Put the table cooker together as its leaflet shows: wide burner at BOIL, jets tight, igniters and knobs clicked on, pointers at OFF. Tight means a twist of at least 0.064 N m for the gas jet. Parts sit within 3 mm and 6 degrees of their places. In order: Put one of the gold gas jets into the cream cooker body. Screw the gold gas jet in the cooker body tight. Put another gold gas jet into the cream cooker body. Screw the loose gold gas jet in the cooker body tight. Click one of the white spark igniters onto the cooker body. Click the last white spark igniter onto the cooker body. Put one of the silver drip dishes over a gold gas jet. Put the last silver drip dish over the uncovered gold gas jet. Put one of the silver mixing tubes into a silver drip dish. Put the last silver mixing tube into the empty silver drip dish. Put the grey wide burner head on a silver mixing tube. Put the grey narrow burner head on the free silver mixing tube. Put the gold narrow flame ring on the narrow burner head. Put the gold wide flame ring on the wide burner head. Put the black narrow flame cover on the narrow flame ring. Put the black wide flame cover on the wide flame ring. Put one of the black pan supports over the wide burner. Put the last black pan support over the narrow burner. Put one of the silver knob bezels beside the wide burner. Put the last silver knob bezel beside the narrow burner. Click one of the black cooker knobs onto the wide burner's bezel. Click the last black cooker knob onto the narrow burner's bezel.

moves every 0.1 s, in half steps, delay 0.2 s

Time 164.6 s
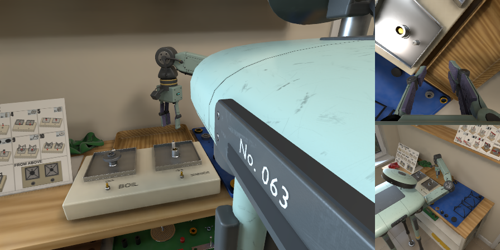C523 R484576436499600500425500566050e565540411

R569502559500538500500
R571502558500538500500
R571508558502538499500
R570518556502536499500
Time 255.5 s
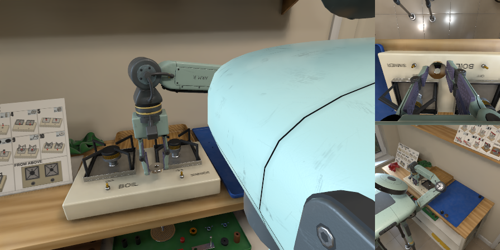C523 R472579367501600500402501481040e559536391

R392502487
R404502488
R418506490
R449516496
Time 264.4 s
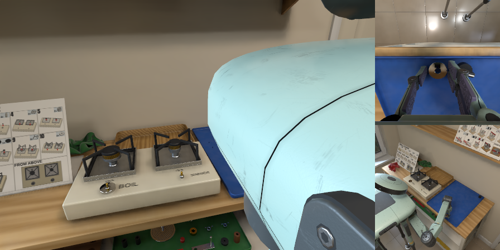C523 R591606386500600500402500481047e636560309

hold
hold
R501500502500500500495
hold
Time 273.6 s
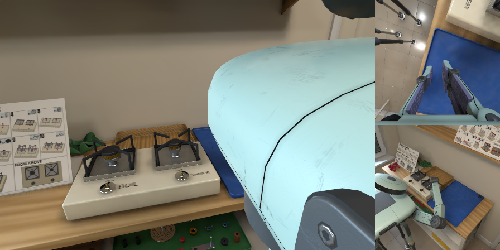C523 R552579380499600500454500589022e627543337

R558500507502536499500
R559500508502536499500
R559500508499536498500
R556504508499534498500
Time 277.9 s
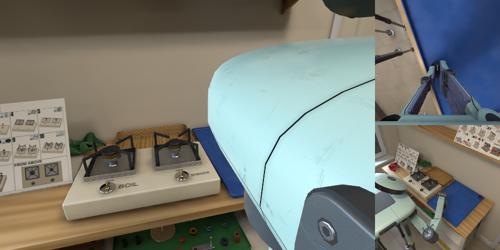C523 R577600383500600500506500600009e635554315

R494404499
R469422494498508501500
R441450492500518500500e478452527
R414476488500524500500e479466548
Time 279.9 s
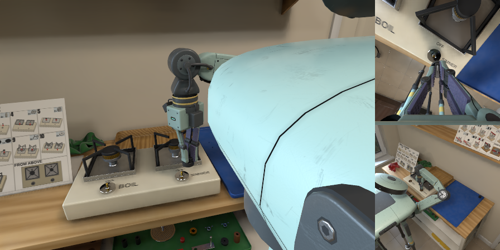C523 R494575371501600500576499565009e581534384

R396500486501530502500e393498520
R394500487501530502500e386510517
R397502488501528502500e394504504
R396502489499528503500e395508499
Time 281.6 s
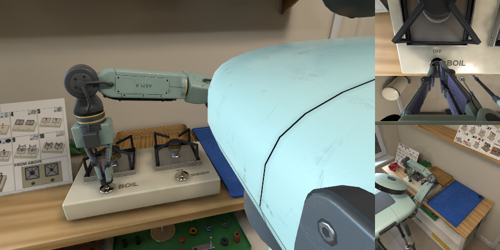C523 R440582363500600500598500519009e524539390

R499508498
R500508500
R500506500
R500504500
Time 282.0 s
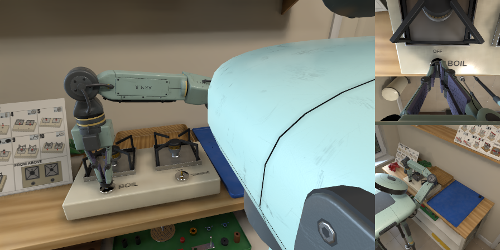C523 R440583363500600500598500519009e524539390

hold
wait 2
R502502499
R502506499
R501508502
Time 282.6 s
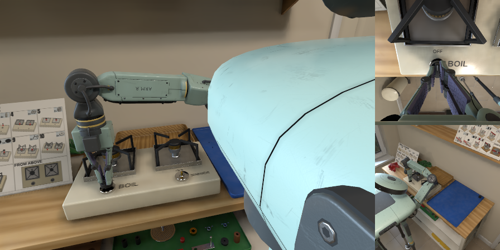C523 R440584363500600500598500519009e524539390

R500508500
R500506500
R500506500
R500506500
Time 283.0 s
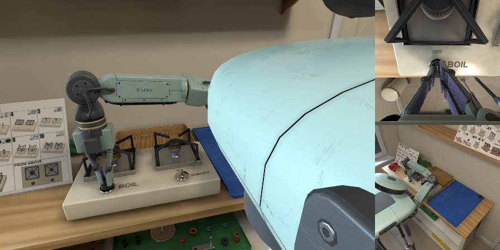C523 R440585363500600500598500519009e525540391

R500508500
R499508498
hold
hold
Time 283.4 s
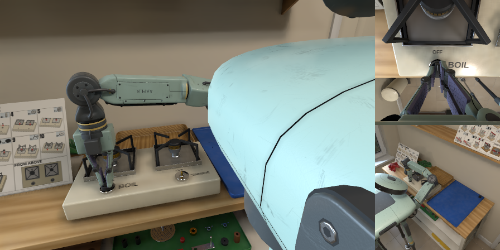C523 R440586363500600500598500519009e525540391

R499506498
R499504498
R499502498
R499500498
R499498498
R499496498
hold
hold
R499498498
R499500498500500500514
R499500498500500500513
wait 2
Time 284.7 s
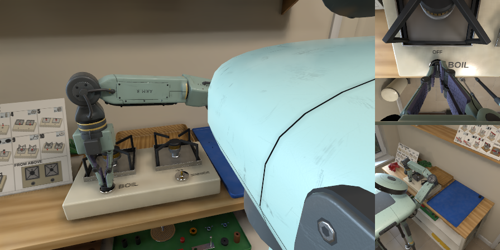C523 R440586363500600500598500519010e525540391

R501498502
R500488500500500500497
R500474500
R500454500
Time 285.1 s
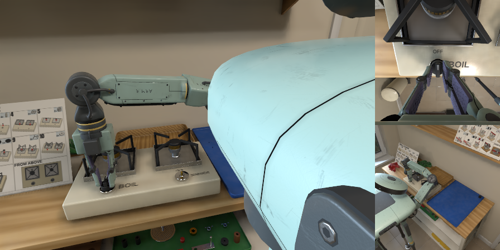C523 R440586363500600500598500519023e524540391

R500438500
R500428500
R500430500
R499444498500500500505
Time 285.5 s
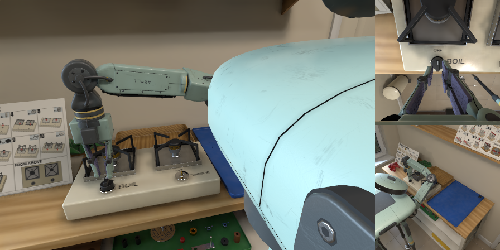C523 R440577363500600500598500519020e524536389

R499464498
R500484500
R500496500500500500497
R500500500
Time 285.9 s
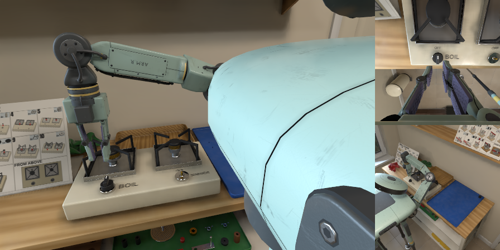C523 R440565363500600500598500519025e523531385

hold
hold
hold
B502498500
B506492500
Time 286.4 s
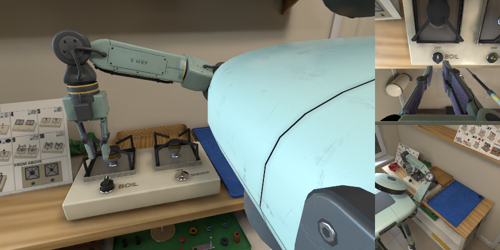C523 R440564363500600500598500519022e523531385

B511483500
B517474500
B521467500
B523464500
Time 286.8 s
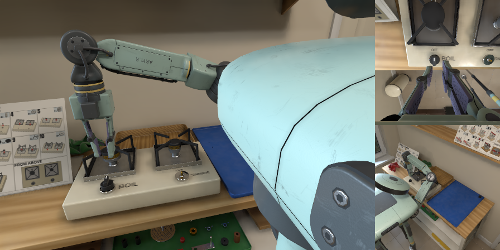C523 R444564366500600500598500519022e526531388

B524463500
B524464500
B521468500
B517474500
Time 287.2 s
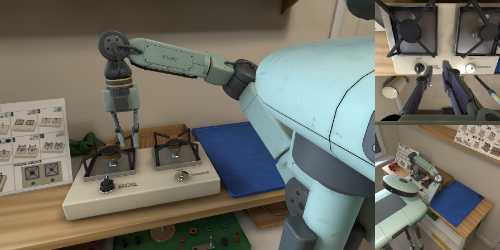C523 R458564378500600500598500519022e539531399

B511483500
B506491500
hold
hold
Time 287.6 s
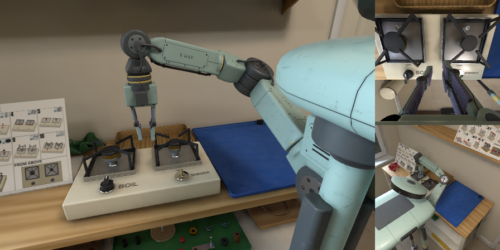C523 R467564386500600500598500519022e550531408

hold
hold
hold
R510500510500496500500
R522500521500490500500
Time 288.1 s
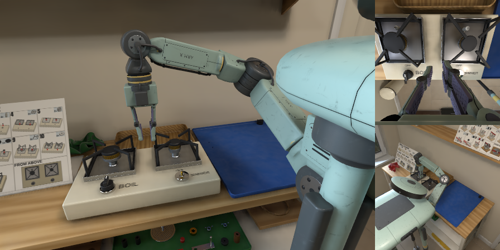C523 R467564386500600500598500519022e550531408

R538500537502482499500
R553502549503476498500
R564500563503472498500
R574500573502468499500
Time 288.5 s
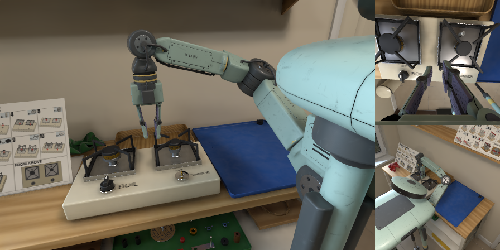C523 R471564391500600500597500526022e554532411

R575502575502466499500
R574504573503464498500
R575504575505464497500
R576502576503464498500e576510501
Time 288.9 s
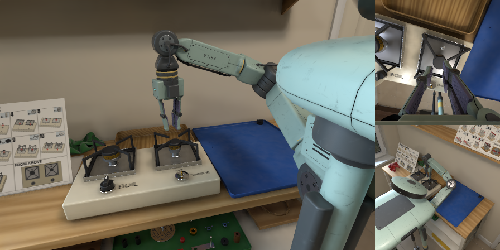C523 R486564405500600502588499547022e569536415

R575502575503466498500e575506497
R577502574503466498500e575502490
R576506572503466498500e573500487
R578508572503468498500e570504486
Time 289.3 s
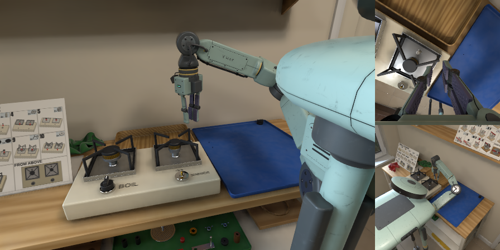C523 R502565421500600505573497568022e585540417

R583512572503472498500e573498479
R585516568503476498500e570506479
R585518565503478498500
R584520564503478498500e557514481
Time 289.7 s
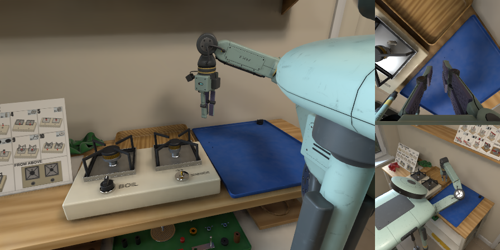C523 R518567436500600507556495583022e600540413

R583518565502478496500e552500474
R584516566502478496500e546504478
R583516565503478498500
R584516564503476498500
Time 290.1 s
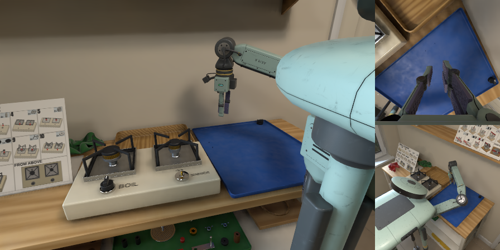C523 R536571450500600508541492591022e613543409

R584516564502476496500e534500479
R585516565502478496500e529494478
R587516567503478498500
R587518567503478498500
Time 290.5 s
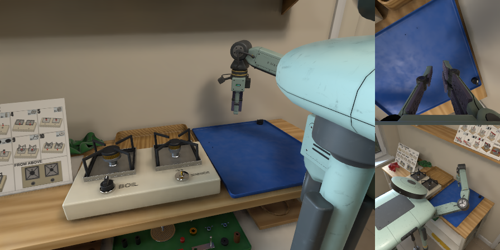C523 R554574464500600510525491596022e621545406

R583518565503478498500
R581518566503480498500
R575524568503484498500
R571532573502490496500
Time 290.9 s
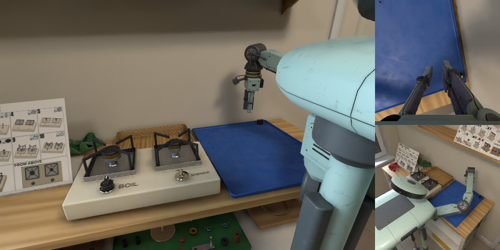C523 R572578478500599511509489599022e625548404

R565540574
R557542573
R546552561
R529560543
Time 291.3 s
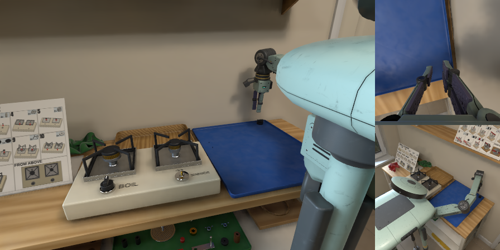C523 R588584492500599511501489599022e623552407

R511554524
R501538512
R497518502
hold
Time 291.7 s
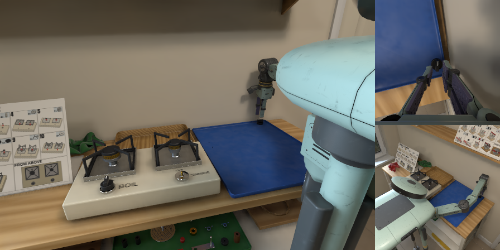C523 R595596502500599511501489599022e619557411

hold
hold
hold
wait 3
R502506499500504500495
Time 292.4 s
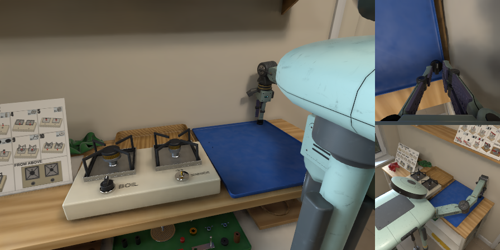C523 R595598502500599512501488599022e620558411

R506512498500506500500
R507516500
R503518501500502500500
R499518503
R499516503
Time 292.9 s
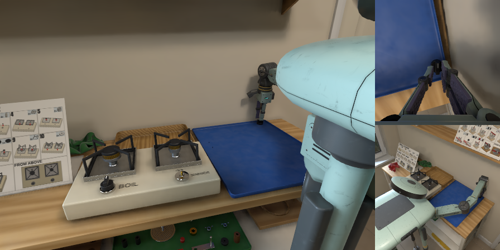C523 R596600502501599512504488599017e621559410

hold
hold
R500502500500500500483
hold
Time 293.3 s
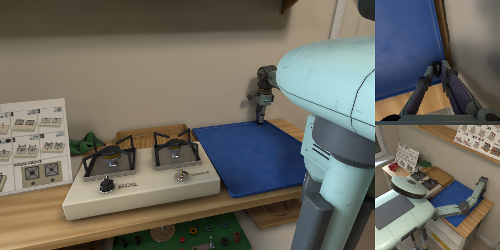C523 R596603502501599512504488599017e621561410

hold
hold
hold
hold
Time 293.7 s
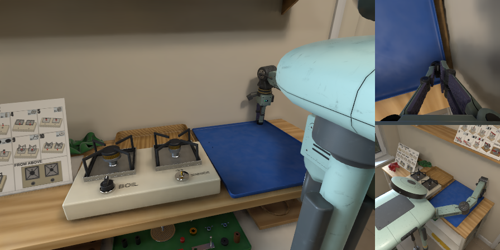C523 R596603502501599512504488599011e621561410

hold
hold
hold
hold
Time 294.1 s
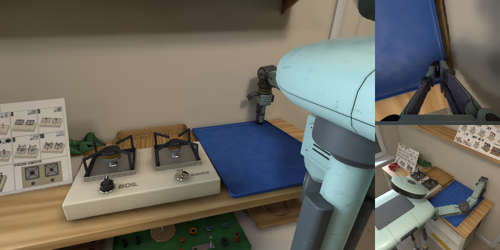C523 R596603502501599512504488599009e621561411

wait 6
R500488500
R501472497
R500446493
R497430485500502500500
R480432460498506501500
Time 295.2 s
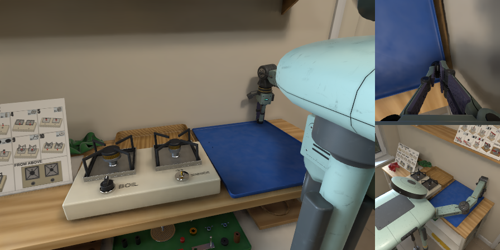C523 R596600502501599512504488599009e621559410

R466444436497510502500
R457452418497514502500
R454458411497516502500
R450470408497518502500
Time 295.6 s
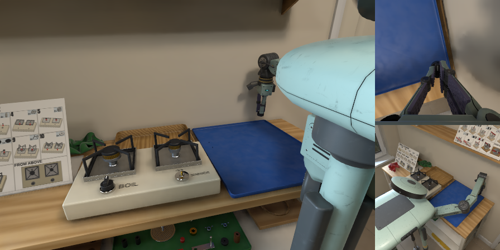C523 R592587495501599512508488599009e623553407

R448478410495522503500
R445486409495526503500
R444492407495528503500e518494480
R445496409495528503500
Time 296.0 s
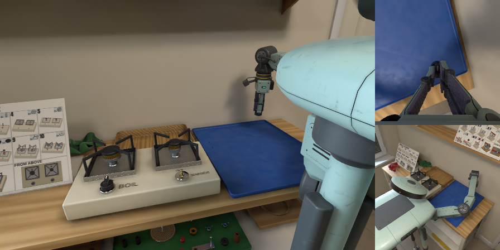C523 R582580476501599511521489597009e631548399

R443496408495530503500
R444494407495530503500
R443494406495530503500
R444496407494530502500
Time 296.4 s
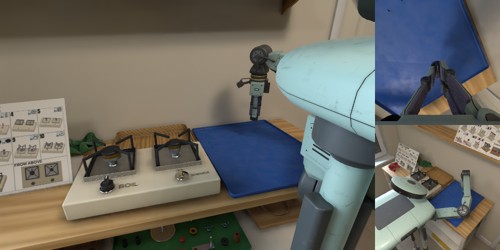C523 R570578457502600509541491591009e634546395

R444496410494528502500
R441496407495528503500
R444496407497530502500
R443494406497530502500
